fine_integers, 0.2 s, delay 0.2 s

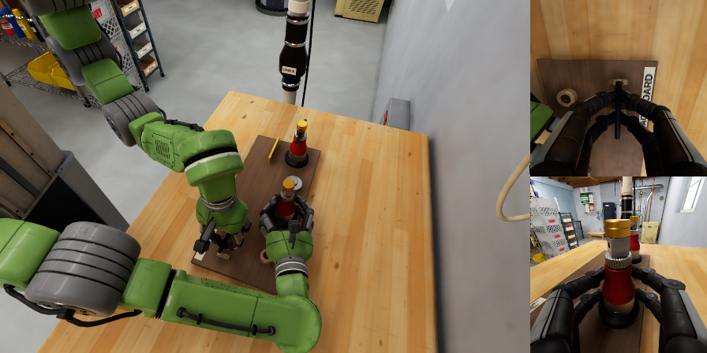R 508 40 64, -12 98 -18, 99 12 1, 26, tips 18 -21 146, 18 21 146, -18 29 146, -18 -29 146. L 390 -48 53, 0 0 -100, -97 23 0, 0, tips 19 5 146, 18 -4 146, -18 -6 147, -18 4 146. Base. Camera 488 -290 589, -5 61 -79, 99 11 2
50843,4049,6416,-12456,-14089,-10397,2615,1846,-2071,14595,1842,2144,14616,-1842,2881,14584,-1842,-2886,14582,39026,-4766,5311,19452,-24645,38,0,1852,512,14603,1842,-376,14599,-1842,-637,14686,-1842,364,14642,0,0,0

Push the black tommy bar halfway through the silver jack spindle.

50871,4054,6429,-12421,-14061,-10430,1118,1846,-1271,14295,1942,944,14216,-1742,1781,14384,-1742,-1585,14282,39202,-4035,9622,18851,-25107,49,0,1852,-151,14290,1842,573,14154,-1842,462,14169,-1842,-640,14120,2,-14,1
